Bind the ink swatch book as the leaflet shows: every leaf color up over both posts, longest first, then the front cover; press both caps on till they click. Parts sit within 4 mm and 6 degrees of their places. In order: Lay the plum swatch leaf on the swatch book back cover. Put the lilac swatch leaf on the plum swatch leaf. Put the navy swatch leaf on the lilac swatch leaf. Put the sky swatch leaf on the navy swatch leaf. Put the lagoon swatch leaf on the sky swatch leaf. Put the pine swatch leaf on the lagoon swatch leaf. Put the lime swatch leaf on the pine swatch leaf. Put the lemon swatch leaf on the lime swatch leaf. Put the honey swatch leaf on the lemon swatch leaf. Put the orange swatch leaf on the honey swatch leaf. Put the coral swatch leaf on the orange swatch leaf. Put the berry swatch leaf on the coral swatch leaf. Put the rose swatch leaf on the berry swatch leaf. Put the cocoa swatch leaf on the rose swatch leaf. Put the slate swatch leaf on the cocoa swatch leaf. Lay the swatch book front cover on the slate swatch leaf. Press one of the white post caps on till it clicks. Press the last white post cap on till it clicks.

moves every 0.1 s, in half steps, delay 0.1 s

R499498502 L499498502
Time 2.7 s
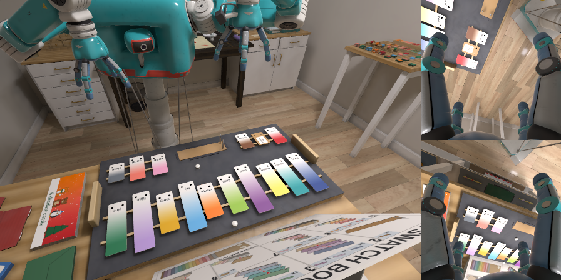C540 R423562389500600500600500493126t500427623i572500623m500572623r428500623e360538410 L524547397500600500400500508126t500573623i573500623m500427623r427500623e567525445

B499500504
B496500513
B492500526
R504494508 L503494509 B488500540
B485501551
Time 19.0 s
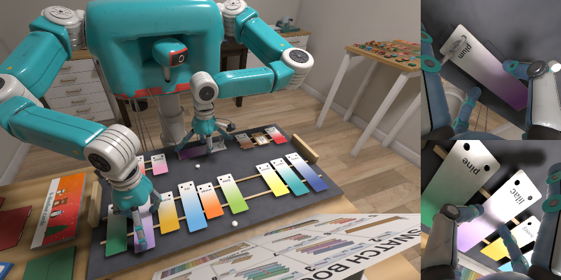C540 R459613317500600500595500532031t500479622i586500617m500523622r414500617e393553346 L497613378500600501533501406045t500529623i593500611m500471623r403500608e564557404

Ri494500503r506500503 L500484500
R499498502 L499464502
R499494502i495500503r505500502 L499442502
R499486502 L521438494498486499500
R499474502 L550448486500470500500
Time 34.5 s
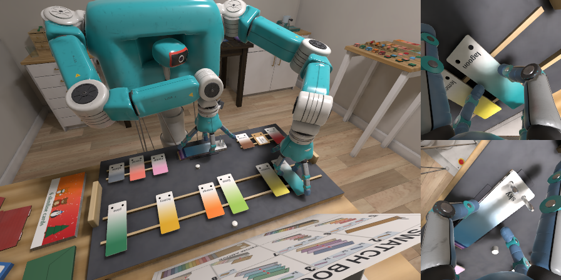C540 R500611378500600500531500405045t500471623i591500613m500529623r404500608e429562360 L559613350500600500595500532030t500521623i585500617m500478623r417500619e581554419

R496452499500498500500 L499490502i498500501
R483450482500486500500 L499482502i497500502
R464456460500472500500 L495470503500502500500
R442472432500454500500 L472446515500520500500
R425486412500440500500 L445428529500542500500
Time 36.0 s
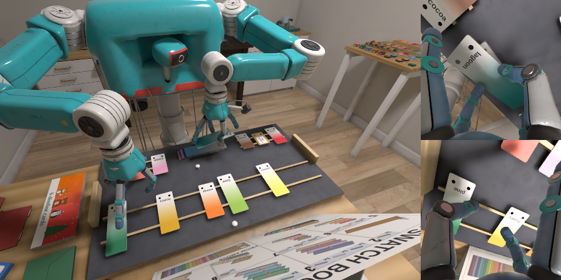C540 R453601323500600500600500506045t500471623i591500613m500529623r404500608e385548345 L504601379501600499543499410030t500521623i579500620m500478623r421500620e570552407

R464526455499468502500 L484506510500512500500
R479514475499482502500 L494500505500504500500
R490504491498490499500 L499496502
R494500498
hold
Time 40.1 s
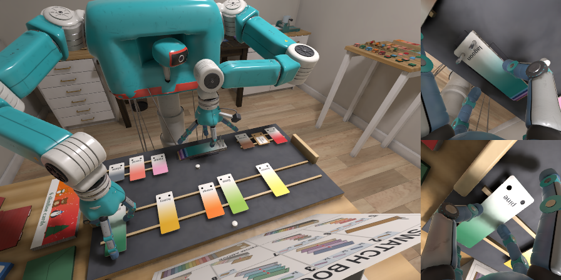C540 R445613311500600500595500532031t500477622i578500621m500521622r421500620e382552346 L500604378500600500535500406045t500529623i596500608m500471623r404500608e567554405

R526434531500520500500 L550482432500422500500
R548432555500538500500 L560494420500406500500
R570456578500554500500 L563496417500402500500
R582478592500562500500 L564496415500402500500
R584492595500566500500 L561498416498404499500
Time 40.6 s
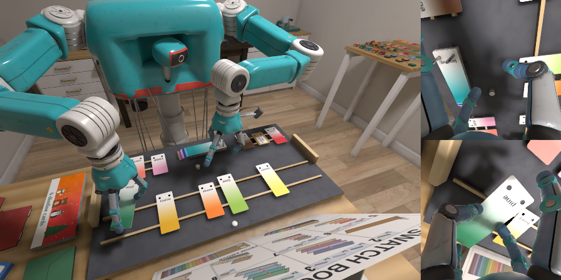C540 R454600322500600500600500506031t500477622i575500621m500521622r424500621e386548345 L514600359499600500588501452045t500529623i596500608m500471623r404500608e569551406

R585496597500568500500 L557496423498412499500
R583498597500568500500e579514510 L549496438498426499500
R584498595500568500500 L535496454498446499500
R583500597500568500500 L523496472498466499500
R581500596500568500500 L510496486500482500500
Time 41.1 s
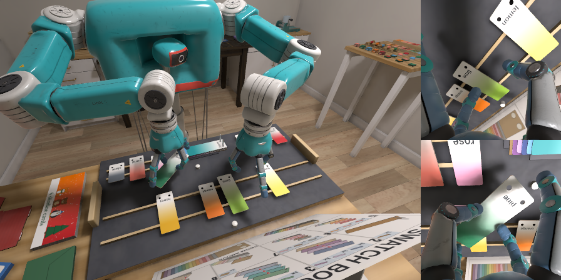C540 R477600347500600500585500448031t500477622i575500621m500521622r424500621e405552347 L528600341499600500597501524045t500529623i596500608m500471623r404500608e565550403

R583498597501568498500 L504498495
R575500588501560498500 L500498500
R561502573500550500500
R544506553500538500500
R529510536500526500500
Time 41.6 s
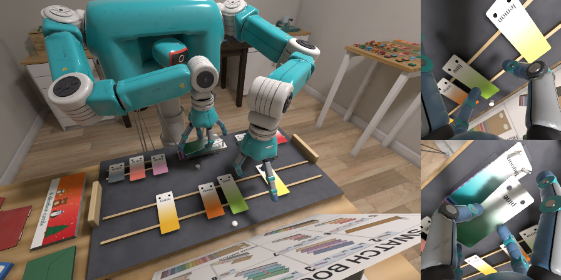C540 R498601371499600500544500410031t500477622i575500621m500521622r424500621e427557357 L529600338499600500595501531045t500529623i596500608m500471623r404500608e564550402

R515510519498514499500
hold
R499498502
hold
hold
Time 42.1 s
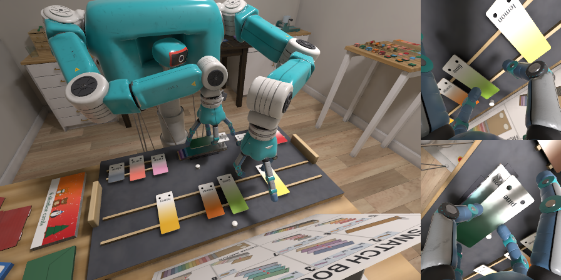C540 R502603375499600499532499405031t500477622i576500621m500521622r424500621e432558360 L529600338499600500595501531045t500529623i596500608m500471623r404500608e565550402

R496498507
R493500515
R491502516
R495504511
R496504505
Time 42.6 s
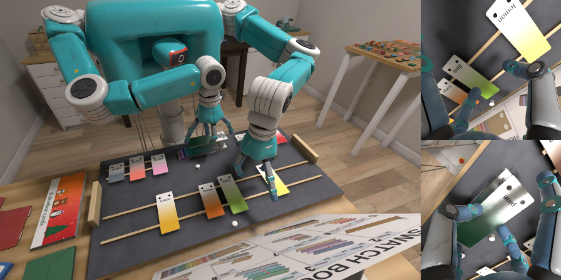C540 R500603378500600499532499405031t500477622i576500621m500521622r424500621e431559360 L529600338499600500595501531045t500529623i596500608m500471623r404500608e565550402

R499504504
R499506502
R499508502
R499510502
R499512502
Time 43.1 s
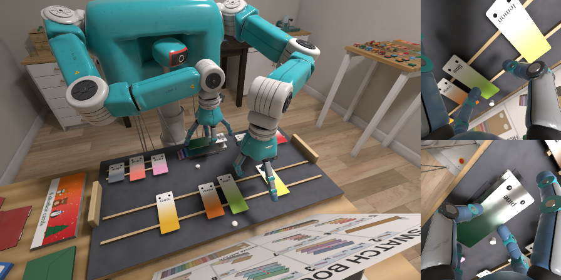C540 R500606378500600499532499405031t500477622i575500621m500521622r424500621e431560360 L529600338499600500595501531045t500529623i596500608m500471623r404500608e565550402

R499516502
R499520502
R499518502
R499512502
R499506502
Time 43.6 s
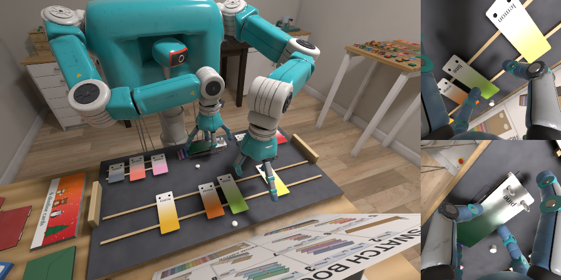C540 R500611378499600499532499405031t500477622i575500621m500521622r424500621e430563361 L529600338499600500595501531045t500529623i596500608m500471623r404500608e565550402

hold
hold
R499496502
hold
R499496502500502500500t500505498i502500500m500492497r499500500
Rt500501499i508500496m500498499r491500495
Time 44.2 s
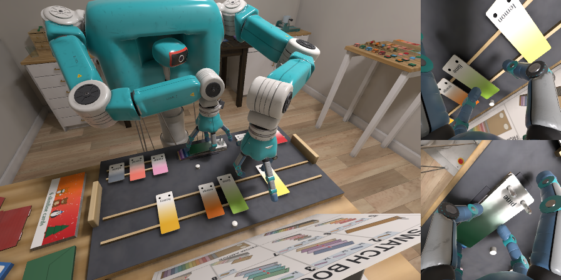C540 R500611378500600499532499405031t500477622i575500621m500521622r424500621e430563361 L529600338499600500595501531045t500529623i596500608m500471623r404500608e565550402

R499496502t500496501i515500492m500505501r486500492
Rt500494501i515500490m500508501r485500490
Rt500494501i511500492r489500492
Rr492500494
Rt500499500
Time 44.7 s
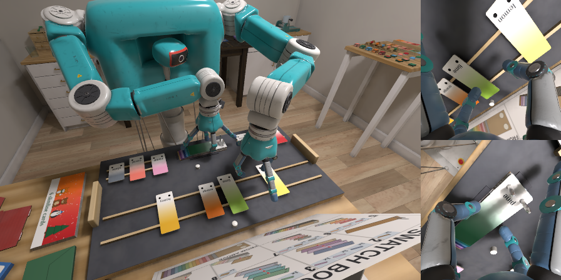C540 R500611378500600499532500405042t500472623i591500613m500527623r408500612e430563362 L529600338499600500595501531045t500529623i596500608m500471623r404500608e565550402

hold
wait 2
R499492502
R499486502
R499476502
R499462502
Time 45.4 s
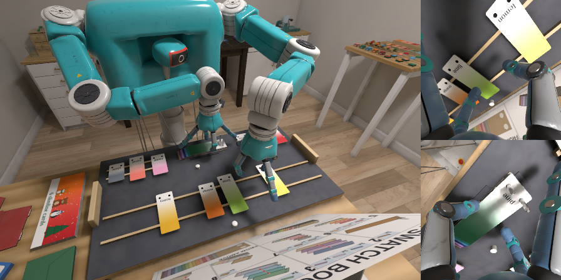C540 R500610378500600499532500405045t500471623i591500613m500529623r404500608e430563361 L529600338499600500595501531045t500529623i596500608m500471623r404500608e565550402

R491454487500488500500
R480454462500470500500
R466466429500446500500
R454482398500422500500
R445494380500406500500 L488500498
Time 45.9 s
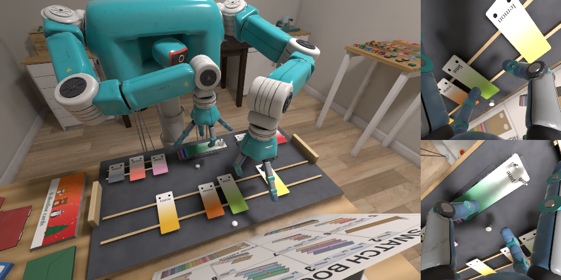C540 R497601370500600499551499414045t500471623i591500613m500529623r404500608e426557356 L529600338499600500595501531045t500529623i596500608m500471623r404500608e565550402

R442498375500402500500 L468510490
R442502375500402500500 L450520485
R444510378500404500500 L443530482
R447518385500410500500 L448530486
R456528405500424500500 L463522491
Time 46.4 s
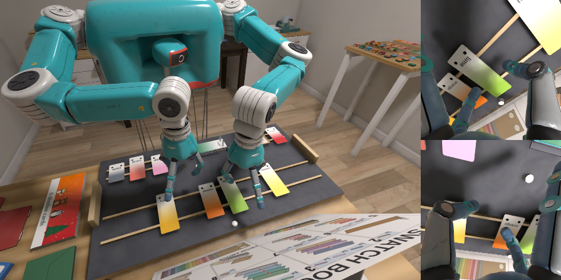C540 R481601337500600500599500484045t500471623i591500613m500529623r404500608e410550348 L520604335499600500595500531045t500529623i596500608m500471623r404500608e557552398

R467530429498442499500 L482512497
R478524456497460501500 L494504500498500499500
R488512477497478501500 L497498501
R496502492
hold
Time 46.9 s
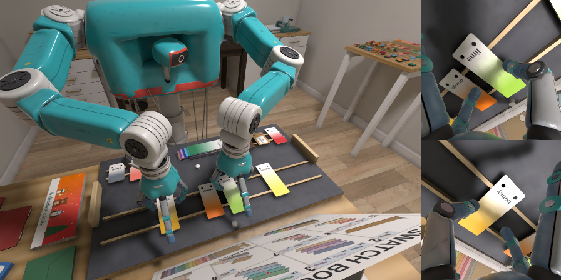C540 R474608319500600500595500531045t500471623i591500613m500529623r404500608e407550347 L515608334500600499595500531045t500529623i596500608m500471623r404500608e552553396

R499496502500500500500
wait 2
R499502502 L501502503
R499512502 L501512503500498500500
R499520502 L501520503
R499520502 L501520503
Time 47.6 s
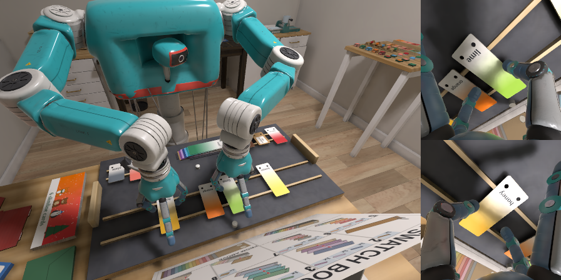C540 R473610319500600500595500532045t500471623i591500613m500529623r404500608e407551348 L515609334500600499595500532045t500529623i596500608m500471623r404500608e552554397

R499516502 L499514502501500498500
R499508502 L499508502
hold
R499498502
hold
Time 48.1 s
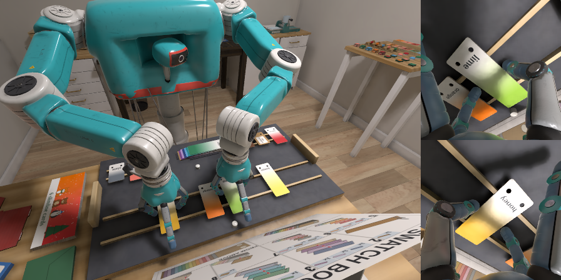C540 R473614319500600500595500532045t500471623i591500613m500529623r404500608e408553348 L516613334500600500595500532045t500529623i596500608m500471623r404500608e551555397

hold
Lt500496500m500503500
Lt500489500m500511500
Lt500496499i499500501m500505499r501500501
Lt500494498i496500503m500509497r504500504
Lt500496497i495500504r505500504
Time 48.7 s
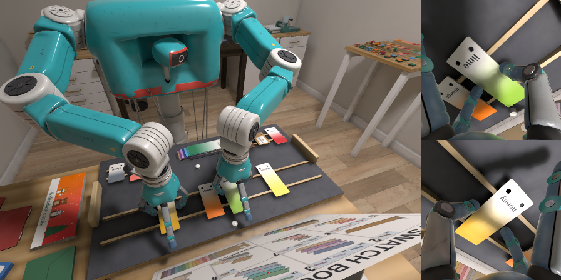C540 R473614319500600500595500532045t500471623i591500613m500529623r404500608e408553348 L516613334500600500595500532036t500524623i596500609m500475623r404500609e551555397

Lt500493498i495500504m500510497r505500504
Lt500494498i495500504m500509497r505500504
L499496502t500493498i495500504m500511497r505500504
L499494502t500492497i494500504m500512496r506500504
L499484502i494500504m500512495r506500504
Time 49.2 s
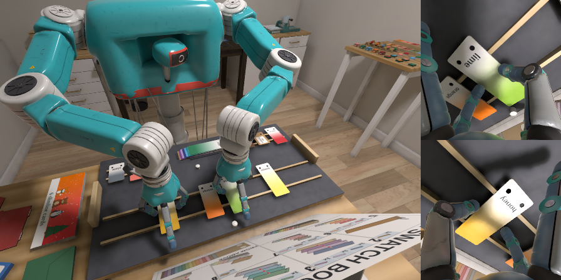C540 R473614319500600500595500532045t500471623i591500613m500529623r404500608e408553348 L516613334500600500595500532030t500522623i588500615m500478623r411500615e551555397

L499472504500502500500i494500504r505500503
L494450521500518500500i494500503r505500503
L485430543500540500500i494500503r505500503
L476442570500566500500
L467468592500586500500i495500502r503500501
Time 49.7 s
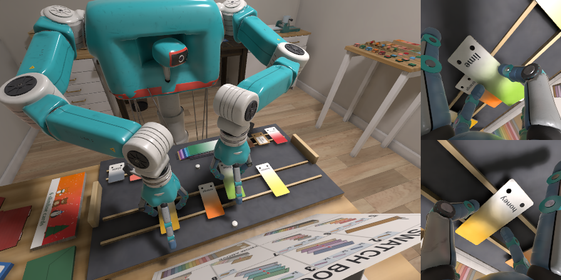C540 R474614319500600500595500532045t500471623i591500613m500529623r404500608e408553348 L514602340501600499599500513030t500522623i579500620m500478623r419500620e556551397

L465490606502596501500
L464496608502598501500r502500501
L465498606502598501500r503500501
L465498600500594500500
L468504589502584501500
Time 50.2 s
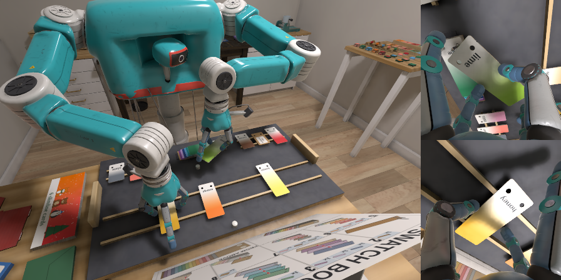C540 R473614319500600500595500532045t500471623i591500613m500529623r404500608e408553348 L504600367500600499573499431030t500522623i575500621m500478623r423500621e566551403

L476506572502568501500
L485510550502546501500
L489510530500528500500
L493506515500514500500
hold
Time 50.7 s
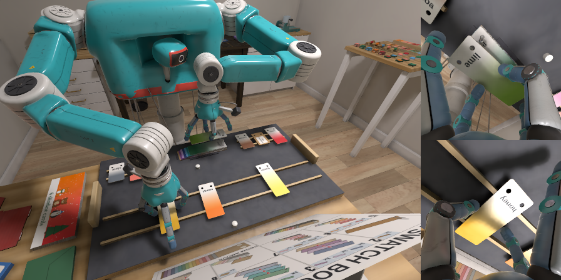C540 R474614319500600500595500532045t500471623i591500613m500529623r404500608e408553348 L500603381500600500533500405030t500522623i575500622m500478623r425500622e568552405

hold
hold
hold
L500498494
L502500486
L502502486
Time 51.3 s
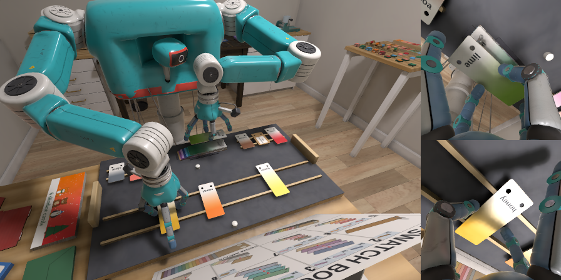C540 R473614319500600500595500532045t500471623i591500613m500529623r404500608e408553348 L500603380500600500532500405030t500522623i575500622m500478623r425500622e568552405

L500502492
L501502498
L499504502
L499506502
L499508502
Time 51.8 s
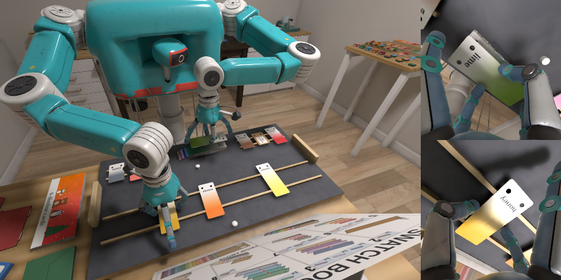C540 R473614319500600500595500532045t500471623i591500613m500529623r404500608e408553348 L500604379500600500532500405030t500522623i575500622m500478623r425500622e567553405

L499512502
L499514502
L499516502
L499518502
L499514502
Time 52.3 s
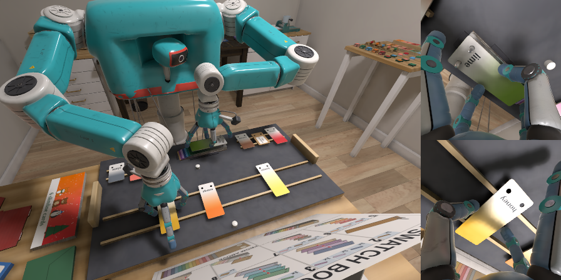C540 R473614319500600500595500532045t500471623i591500613m500529623r404500608e408553348 L500609379500600500532500405030t500522623i575500622m500478623r425500622e567555405

L499508502
hold
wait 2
Lt500493497i501500500m500510495r498500500
Lt500498499i509500496m500504498r492500496
Lt500504500i513500493m500496500r486500492
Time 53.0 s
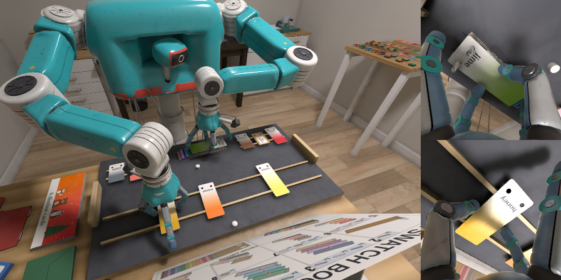C540 R473614319500600500595500532045t500471623i591500613m500529623r404500608e408553348 L500611379500600500532500405030t500522623i576500621m500478623r424500622e567556406

Lt500507501i515500491m500493501
Lt500507501i512500492m500492501r489500492
Li509500493r491500493
Lt500501500
Lm500499500
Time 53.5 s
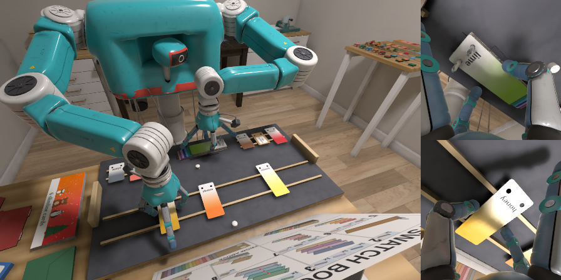C540 R473614319500600500595500532045t500471623i591500613m500529623r404500608e408553348 L500611379500600500532500405044t500529623i594500611m500472623r408500612e567556406

hold
L499496502
L499492502
L499486502
L499480502
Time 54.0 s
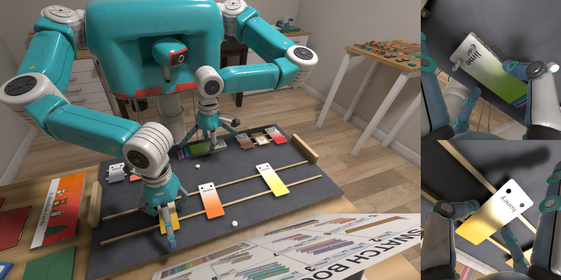C540 R473614319500600500595500532045t500471623i591500613m500529623r404500608e408553348 L500610379500600500532500405045t500529623i596500609m500471623r404500609e567556406

L499470502
L508460494500490500500
L527458479500472500500
L554466462500448500500
L580480445500424500500
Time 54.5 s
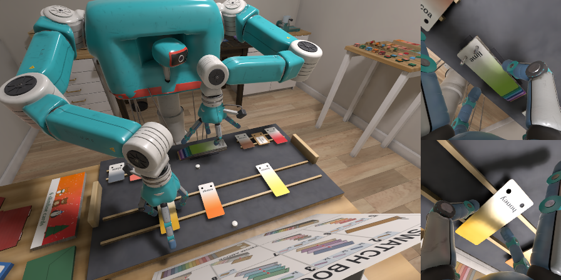C540 R473614319500600500595500532045t500471623i591500613m500529623r404500608e408553348 L504601376500600500545500411045t500529623i596500609m500471623r404500609e569552406

L594492433500408500500
L600496428500402500500
L597500430500404500500
L597510431498404499500
L592520434498410499500
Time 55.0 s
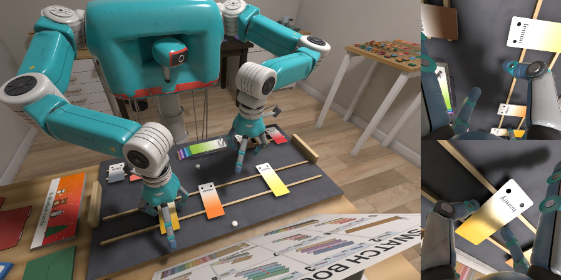C540 R473614319500600500595500532045t500471623i591500613m500529623r404500608e408553348 L529601357499600500597501475045t500529623i596500609m500471623r404500609e576550412

L577532446501424498500
L557532459499444497500
L535522475498464499500
L518510489498480499500
L508502496
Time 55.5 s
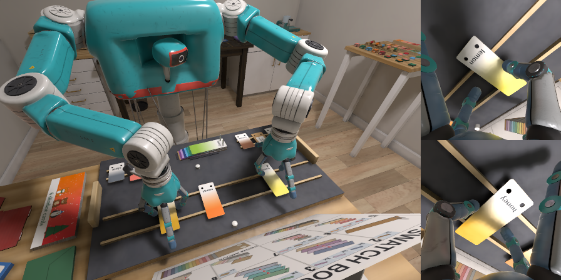C540 R473614319500600500595500532045t500471623i591500613m500529623r404500608e408553348 L545608345500600500595500530045t500529623i596500609m500471623r404500609e576553412

hold
hold
L497498501500500500500
hold
hold
L499500502
